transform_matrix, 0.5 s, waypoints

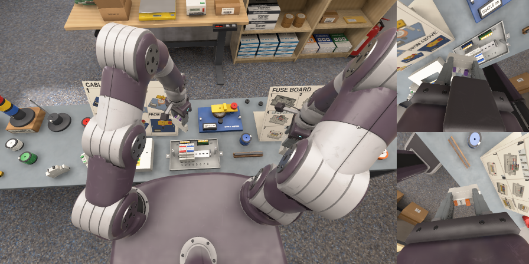R 274 -364 282, 0 0 -100, 88 -47 0, 44. L 433 37 223, 0 0 -100, -68 -73 0, 44. Base. Camera 5 -7 904, 46 -4 -89, -8 -100 0
right matrix: 0.473 0.881 0.003 0.274 0.881 -0.473 0.001 -0.364 0.003 0.002 -1.000 0.282; gripper: 0.044
left matrix: 0.729 -0.684 0.003 0.433 -0.684 -0.729 0.002 0.037 0.001 -0.003 -1.000 0.223; gripper: 0.044
base: 0.000 0.000 0.000

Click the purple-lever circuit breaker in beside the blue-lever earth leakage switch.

right matrix: 0.480 0.877 -0.001 0.278 0.877 -0.480 0.001 -0.364 0.000 -0.001 -1.000 0.281; gripper: 0.034
left matrix: 0.733 -0.680 -0.001 0.437 -0.680 -0.733 0.001 0.037 -0.002 0.000 -1.000 0.221; gripper: 0.034
